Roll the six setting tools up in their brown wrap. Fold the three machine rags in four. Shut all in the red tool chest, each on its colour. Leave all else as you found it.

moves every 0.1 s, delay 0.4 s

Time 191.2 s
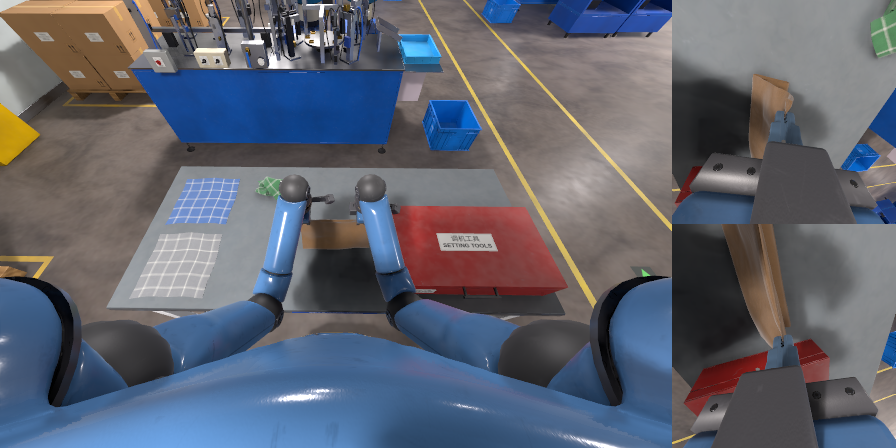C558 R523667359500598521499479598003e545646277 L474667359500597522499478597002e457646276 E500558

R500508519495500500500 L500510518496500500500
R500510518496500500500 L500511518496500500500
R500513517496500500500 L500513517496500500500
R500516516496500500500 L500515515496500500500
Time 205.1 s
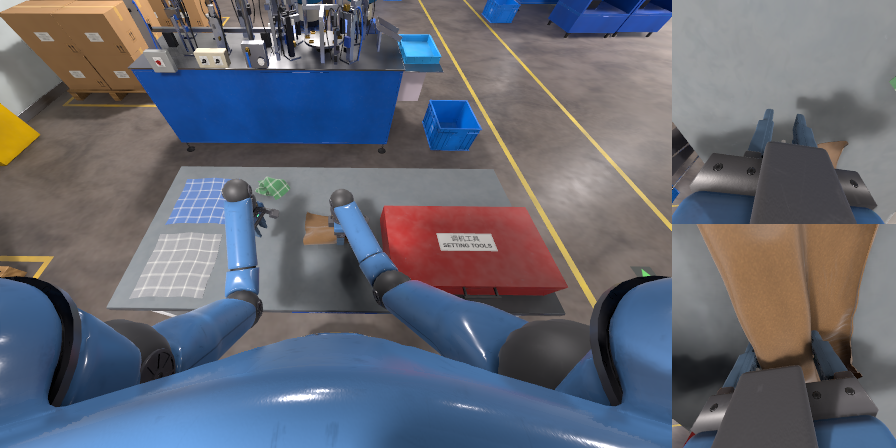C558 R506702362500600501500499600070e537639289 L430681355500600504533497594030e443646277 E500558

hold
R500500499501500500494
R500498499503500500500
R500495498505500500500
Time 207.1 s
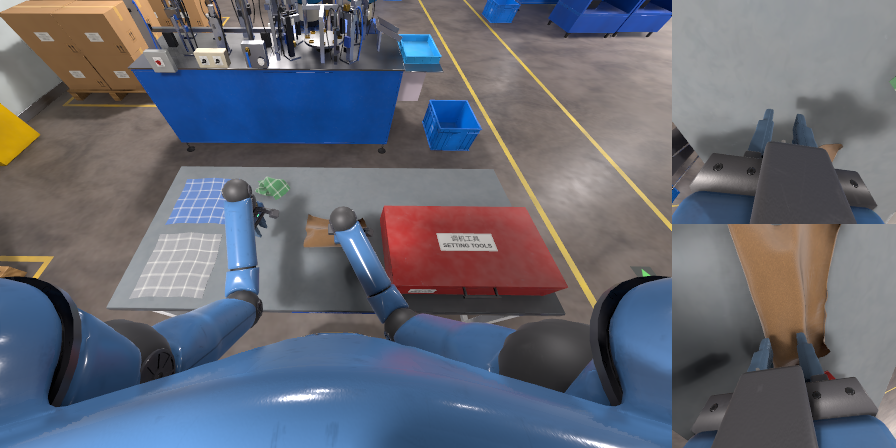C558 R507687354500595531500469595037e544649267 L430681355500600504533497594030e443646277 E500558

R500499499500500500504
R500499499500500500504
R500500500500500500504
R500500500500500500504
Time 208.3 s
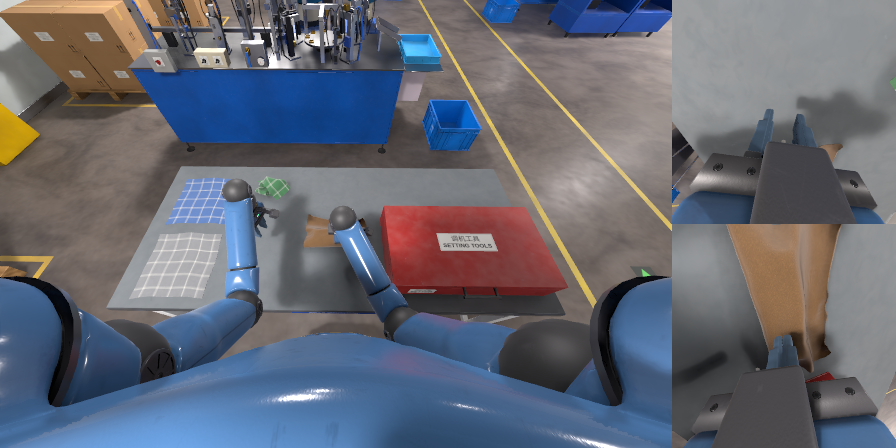C558 R506689354500596530500470596000e543648268 L430681355500600504533497594030e443646277 E500558

R500499505493500500540
R500499504493499500540
R500500504492499500540
R501501505492500500526
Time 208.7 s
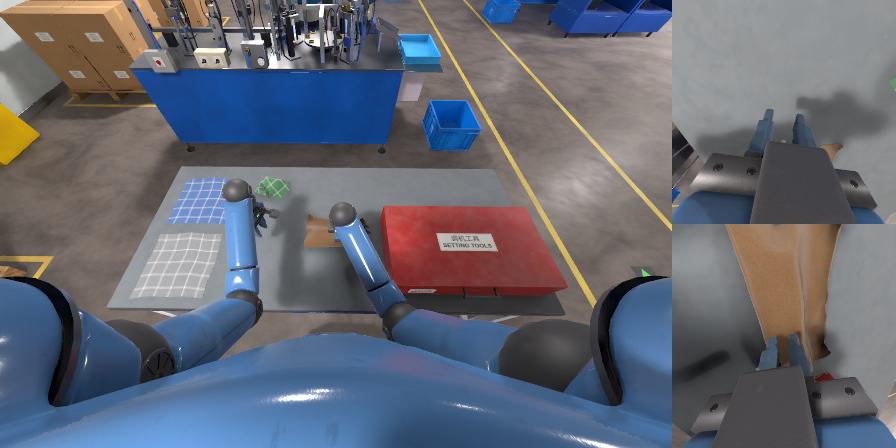C558 R506688356500597525499475597025e542647271 L430681355500600504533497594030e443646277 E500558

R500502505492500500500
R500504504493500500500
R500504502494500500500
R500505500495500500500
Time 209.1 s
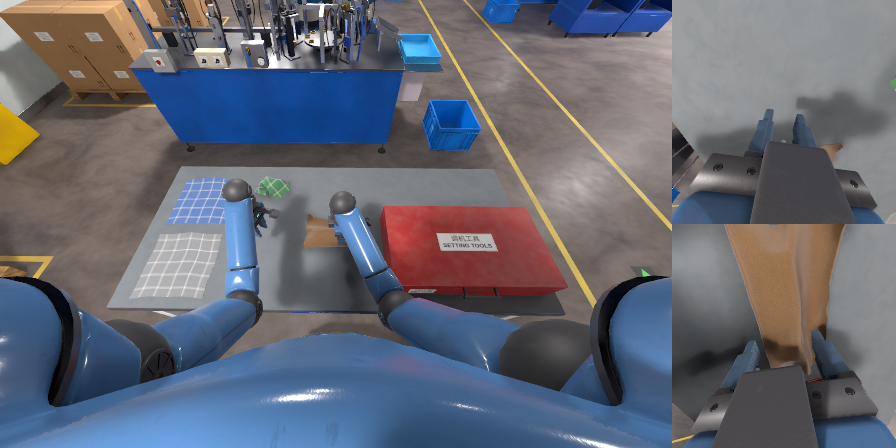C558 R506688358500599514499486599082e540644279 L430681355500600504533497594030e443646277 E500558

R500505500
R500506500
R500507500
R500507500
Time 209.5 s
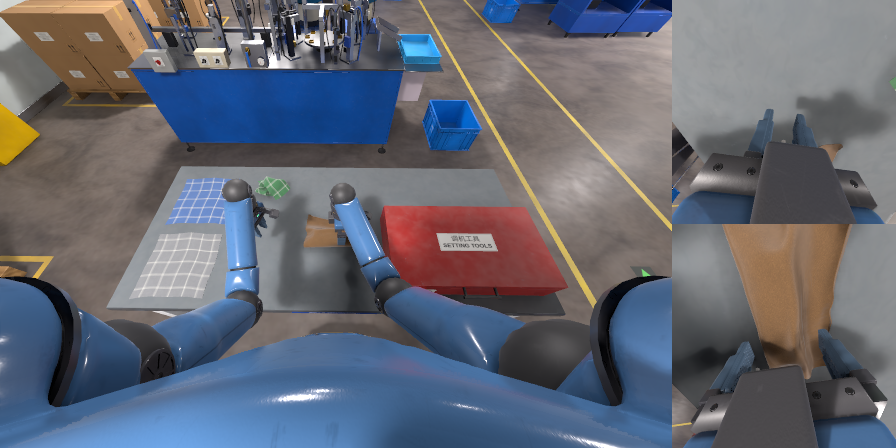C558 R507690359500600503499497600094e538641285 L430681355500600504533497594030e443646277 E500558

R500505500
R500504500
hold
hold
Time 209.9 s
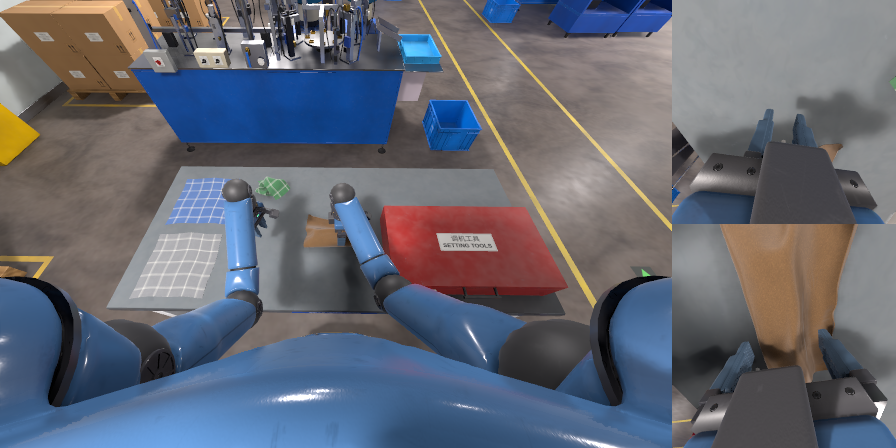C558 R506692360500600501499499600094e538640286 L430681355500600504533497594030e443646277 E500558

hold
R500501500
R500504500
R500505500
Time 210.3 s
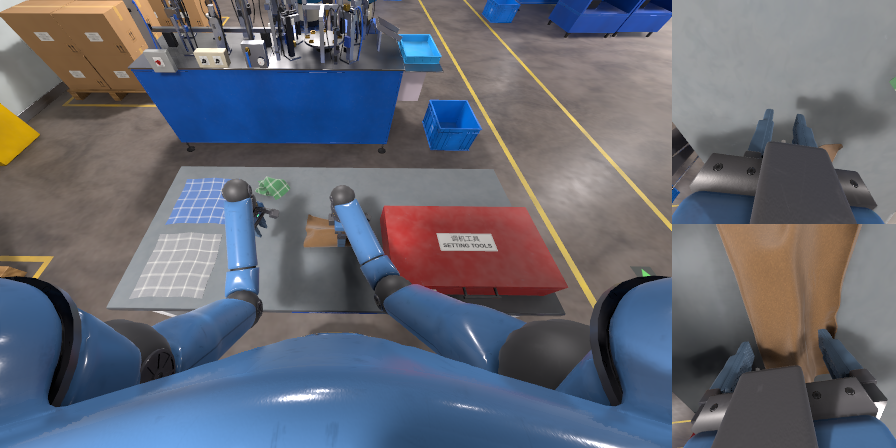C558 R506694360500600501499499600094e538640286 L430681355500600504533497594030e443646277 E500558

R500505500499501500500
R500505500
R500505500
R500505500
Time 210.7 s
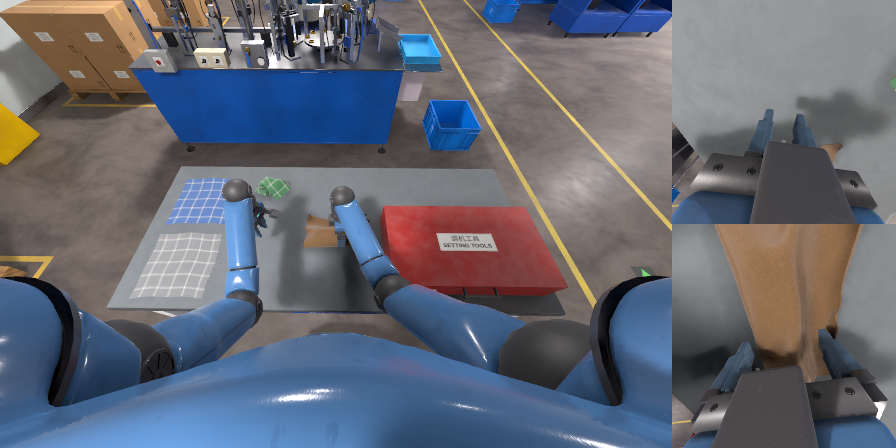C558 R507695360501600501499499600094e538640286 L430681355500600504533497594030e443646277 E500558

R500504500
R499504501
R499505501
R499505500
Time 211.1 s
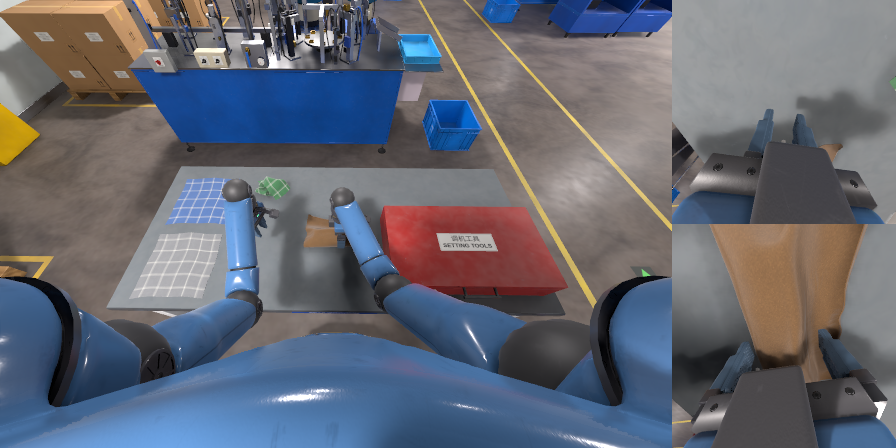C558 R507698360501600500500500600094e538640287 L430681355500600504533497594030e443646277 E500558

R499505500
R500505500
R500504500
R501503499
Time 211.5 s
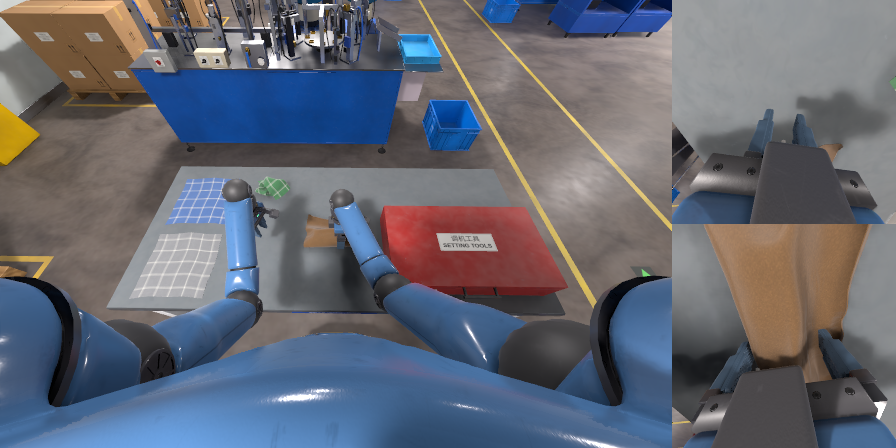C558 R506700360501600500500500600094e538640287 L430681355500600504533497594030e443646277 E500558

hold
R500500500
hold
R500499500500500501460
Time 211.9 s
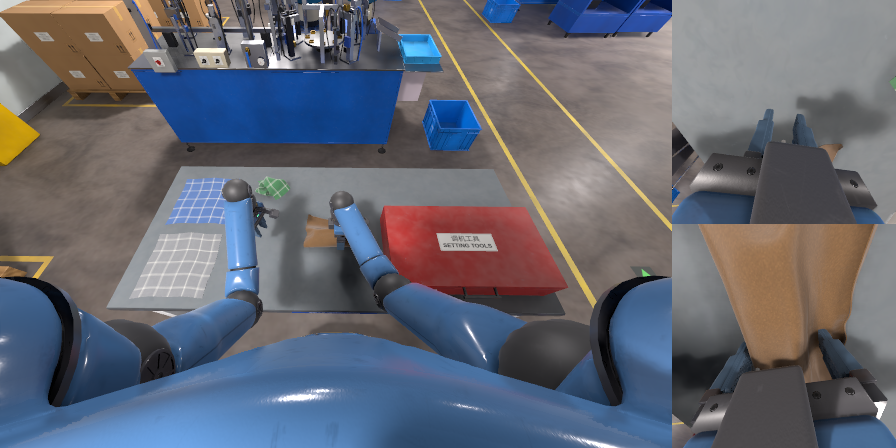C558 R506702360501600500500500600094e538640287 L430681355500600504533497594030e443646277 E500558

R500499500500500501460
R500500500500500500460
R500500500500500500490
R500500500500500500490
R500500500500500500490
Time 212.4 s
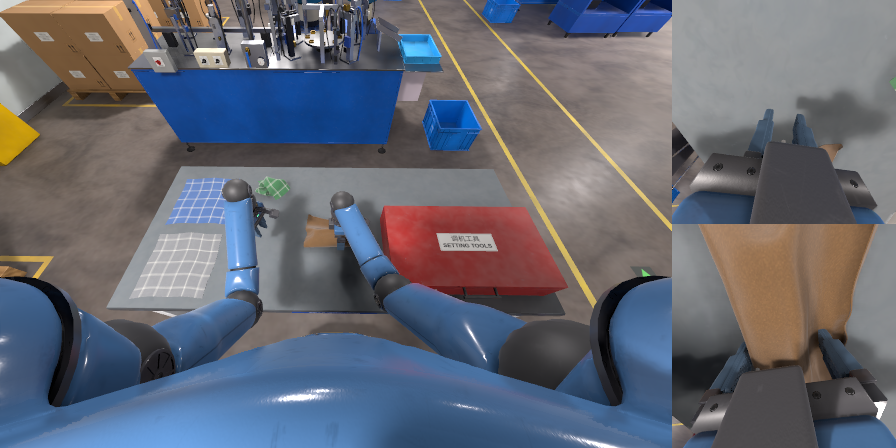C558 R506702360500600500500500600093e538640287 L430681355500600504533497594030e443646277 E500558

R500499500500500500490
R500499500500500500490
R500500500500500500490
R500500500500500500490
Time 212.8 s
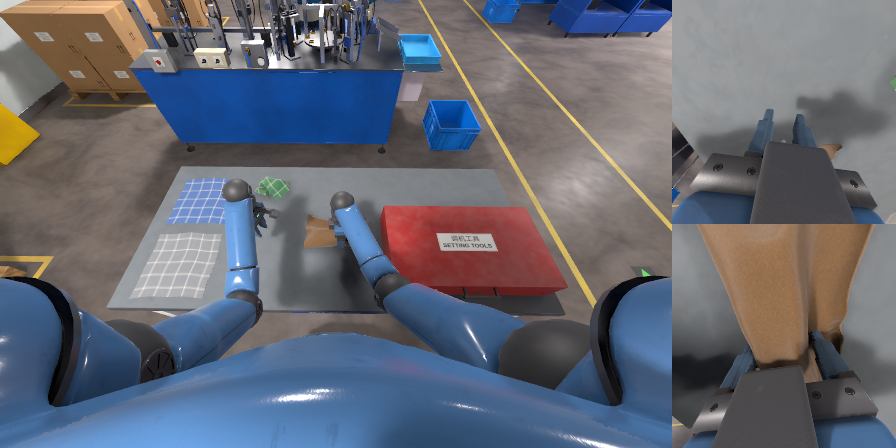C558 R506703360500600500500500600076e538640287 L430681355500600504533497594030e443646277 E500558

R500500499500500500490
R500501499500500500490
R501501500500500500490
R501501500500500499490
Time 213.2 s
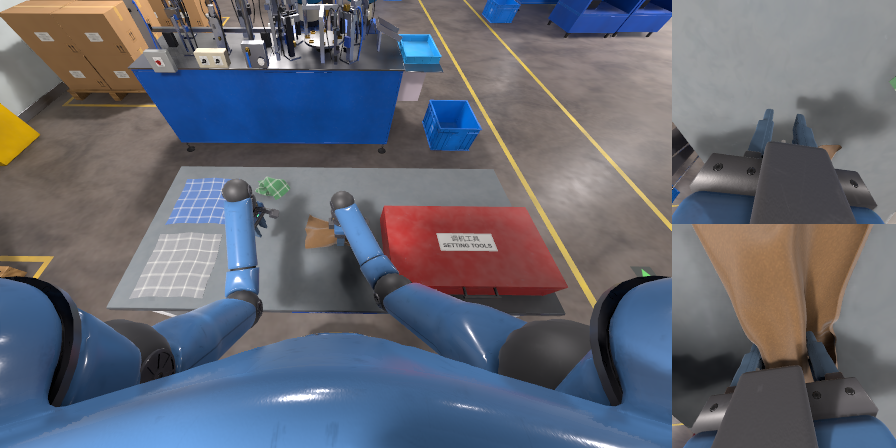C558 R506702360500600500499500600058e538640287 L430681355500600504533497594030e443646277 E500558

R501503500500500499490
R500503500500500500490
R500503500500500500490
R500503500500500500490
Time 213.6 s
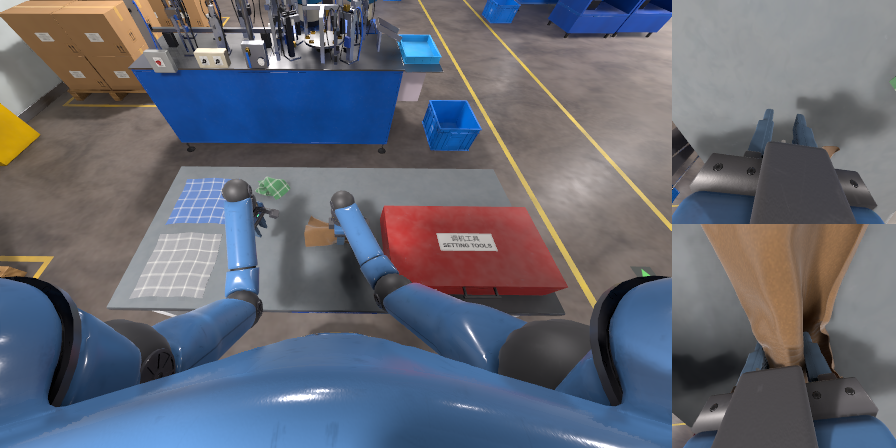C558 R506702360500600500500500600044e538640287 L430681355500600504533497594030e443646278 E500558

R501504500500500500490
R501505499500500500490
R501505498499500500490
R501505498500500500490
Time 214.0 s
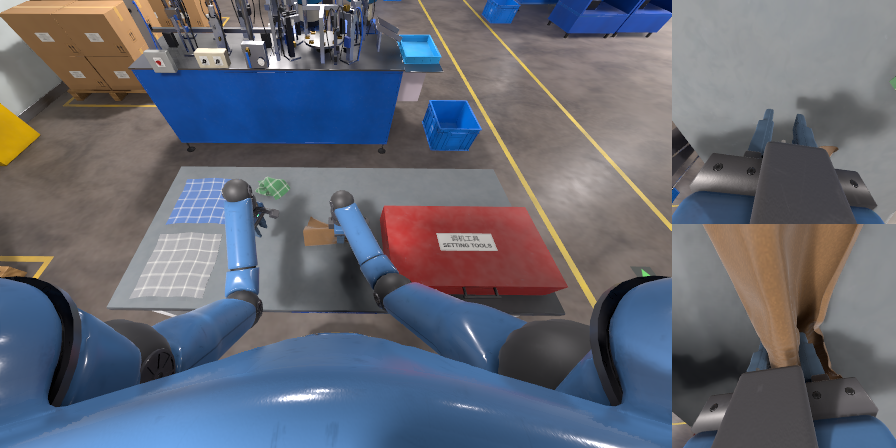C558 R506701360500600499499501600037e538640288 L430681355500600504533496594030e443646278 E500558

R501505499500500499490
hold
hold
hold
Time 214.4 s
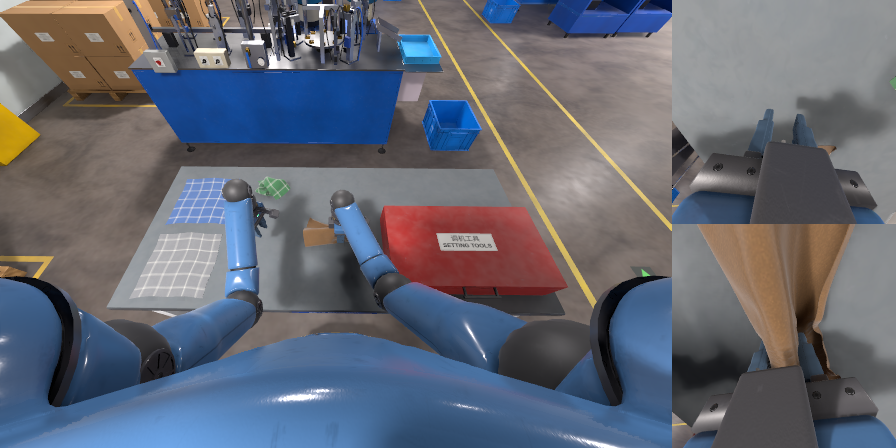C558 R506701361499600500500500600036e538640288 L430681355500600504533497594030e443646277 E500558

hold
hold
hold
hold
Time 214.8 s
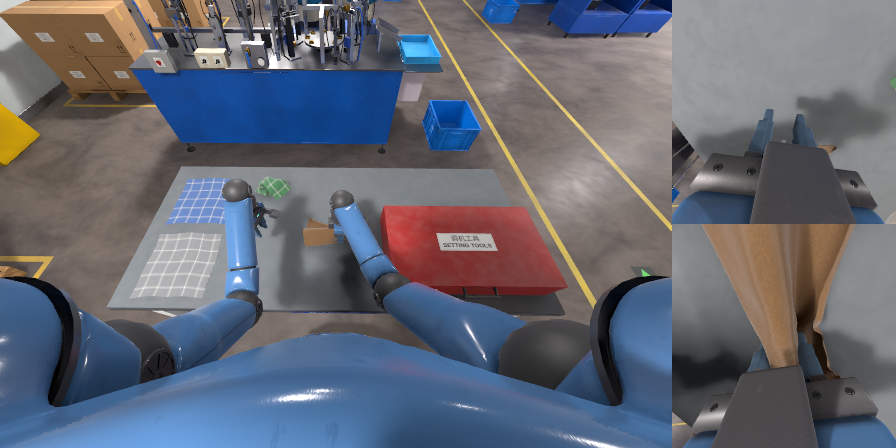C558 R506701361500600500500500600036e538640288 L430681355500600504533496594030e443646278 E500558

hold
hold
hold
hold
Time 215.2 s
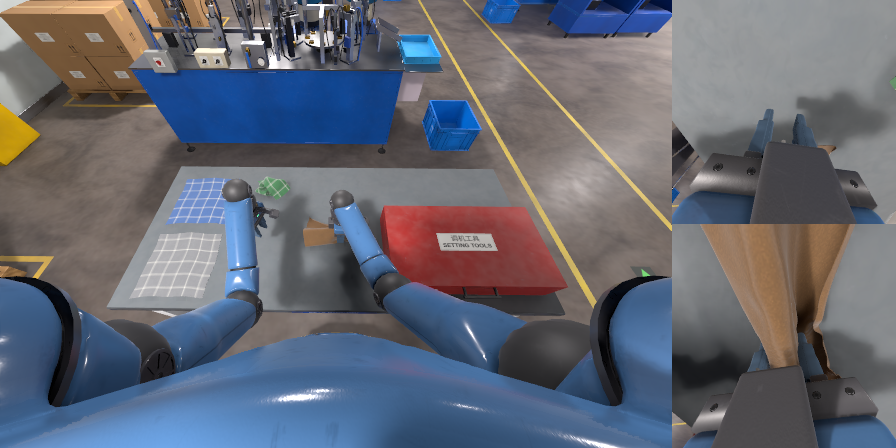C558 R506701361500600500500500600036e538640288 L430681355500600504533496594030e443646278 E500558

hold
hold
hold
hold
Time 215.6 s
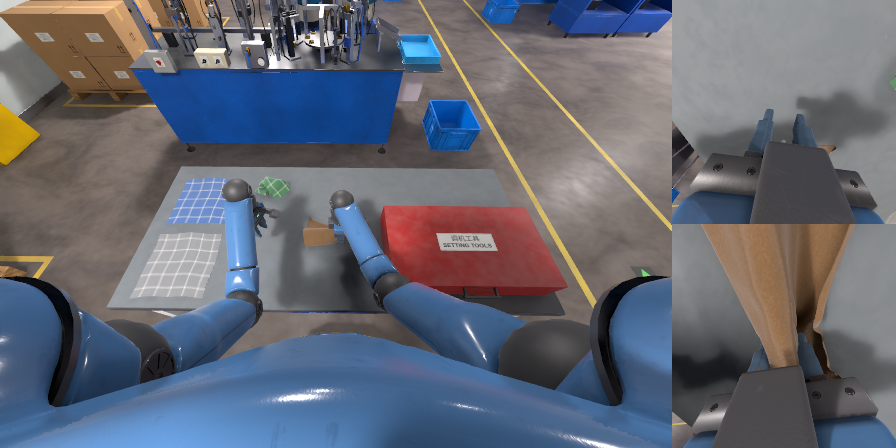C558 R506701360500600500500500600036e538640288 L430681355500600504533496594030e443646278 E500558

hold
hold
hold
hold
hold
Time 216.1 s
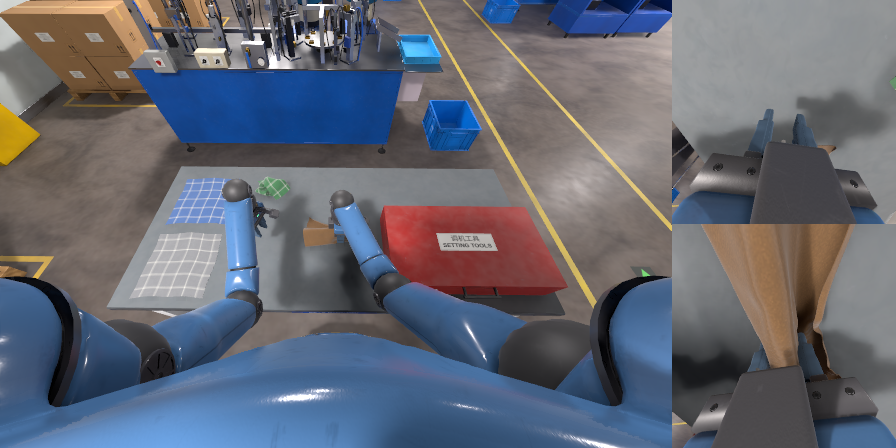C558 R506701360500600500500500600036e538640288 L430681355500600504533496594030e443646278 E500558

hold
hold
R501502499501500500500
R501500499502500500500
